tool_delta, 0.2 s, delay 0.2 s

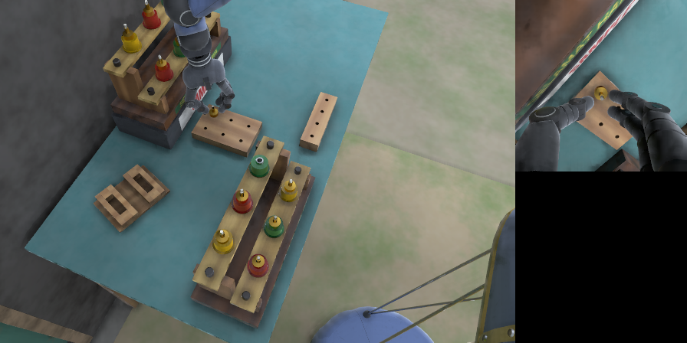R -117 868 726, 9 100 2, 95 -9 31, 24, tips 0 -24 177, 15 22 178, -15 23 178. Base. Camera 944, 2 86 50, 100 -2 0

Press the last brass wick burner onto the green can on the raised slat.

R500499513500500500501t500500500i500500500m500500500 B500500500
